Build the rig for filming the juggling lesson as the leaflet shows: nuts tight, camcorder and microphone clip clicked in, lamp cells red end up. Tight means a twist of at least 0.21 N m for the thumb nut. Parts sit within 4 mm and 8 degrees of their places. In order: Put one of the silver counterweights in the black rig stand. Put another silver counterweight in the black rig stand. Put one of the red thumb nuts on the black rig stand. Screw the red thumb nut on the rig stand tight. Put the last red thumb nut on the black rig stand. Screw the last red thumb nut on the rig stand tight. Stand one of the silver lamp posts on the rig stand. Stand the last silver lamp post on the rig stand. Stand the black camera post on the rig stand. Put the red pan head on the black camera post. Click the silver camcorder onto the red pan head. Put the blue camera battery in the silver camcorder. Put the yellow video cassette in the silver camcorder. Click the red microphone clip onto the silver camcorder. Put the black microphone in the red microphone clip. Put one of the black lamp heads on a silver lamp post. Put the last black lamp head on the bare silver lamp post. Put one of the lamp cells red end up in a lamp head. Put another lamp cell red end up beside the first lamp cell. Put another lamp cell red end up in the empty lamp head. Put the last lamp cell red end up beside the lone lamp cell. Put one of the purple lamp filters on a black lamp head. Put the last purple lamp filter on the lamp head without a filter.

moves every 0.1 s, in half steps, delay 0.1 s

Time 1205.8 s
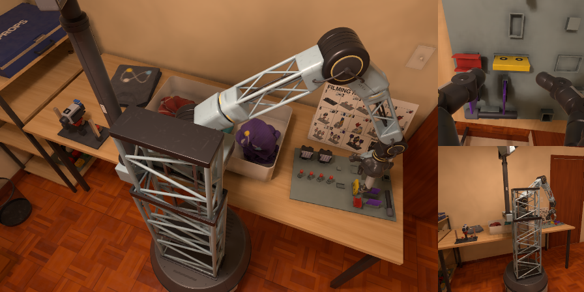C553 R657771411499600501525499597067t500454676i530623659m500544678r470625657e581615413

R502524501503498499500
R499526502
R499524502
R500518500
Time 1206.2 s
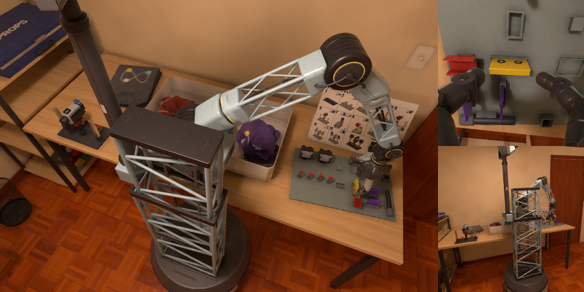C553 R657776412500600502524498597067t500454676i530623659m500544678r470625657e583618411

R501514498
R499514497
R498512499
R500508500
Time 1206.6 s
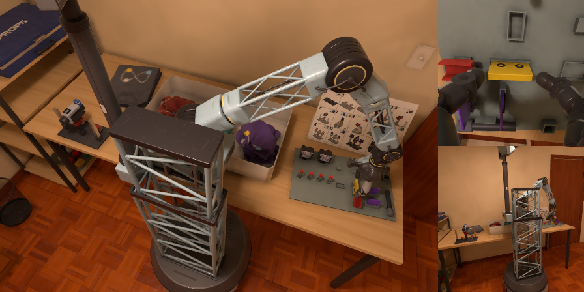C553 R657780412500600502524498597067t500454676i530623659m500544678r470625657e585620411

R500504500
hold
hold
Ri500502498m500499500
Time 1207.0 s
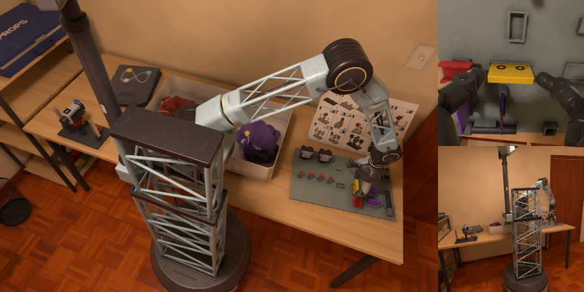C553 R657781411500600502524498597067t500454676i530623659m500544678r470625657e585621411

R499500502t500504500m500496500
Rt500505500m500495500
R499500502m500495500
R499500502t500505500m500495500
Rt500505500m500495500
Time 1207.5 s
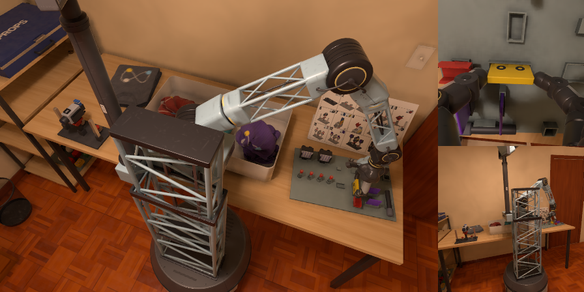C553 R657781412500600502524498597058t500458676i530622660m500539678r470625657e585621411

Rt500501500m500499500
Rt500506499i500501499m500490498r500497503
Rt500512498i500497502m500481495r500493506
Rt500516496i500494505m500475493r500493506
Ri500493506m500477494r500492506
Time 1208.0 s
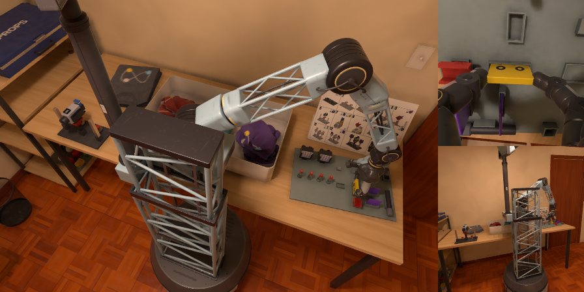C553 R657781412500600502524498597055t500459676i530618663m500537678r470620661e585621411

Rt500517496i500495504m500476493r500492506
Ri500495503m500476494r500492506
Ri500496503r500492505
Rr500492505
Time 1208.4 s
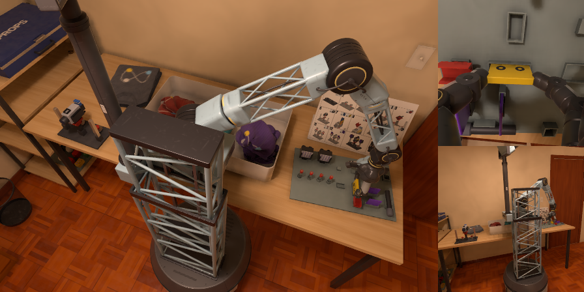C553 R657781412500600502524498597054t500460675i530609670m500537678r470611668e586621411

Ri500501499r500492505
R500496500r500492505
R500494500
R500490500
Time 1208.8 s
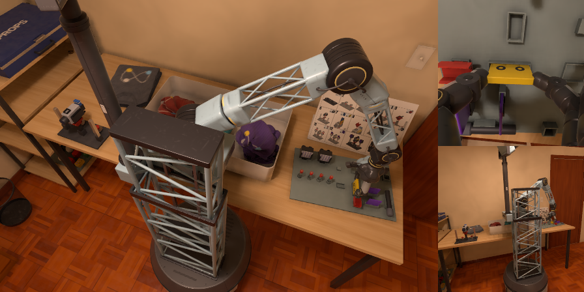C553 R657781412500600502524498597054t500460675i530605672m500537678r470601674e585621411

R501488498
R501484498
R500480500
R499472502
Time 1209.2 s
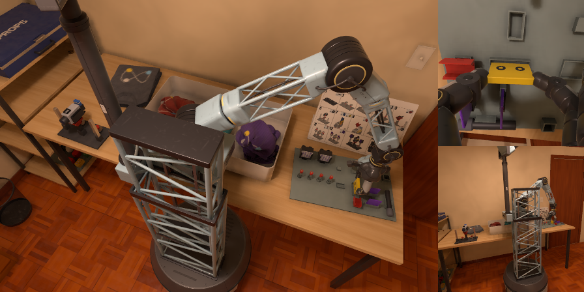C553 R658778412500600502524498597054t500460675i530603673m500537678r470599675e584620411

R501466503
R500460500
R500460500
R500474500
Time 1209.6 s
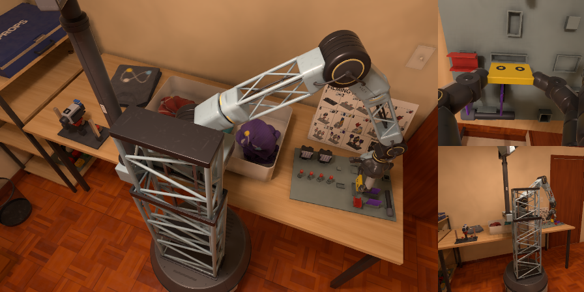C553 R658771412500600502524498597054t500460675i530603673m500537678r470599675e582616411

hold
hold
R498500499
R498496499
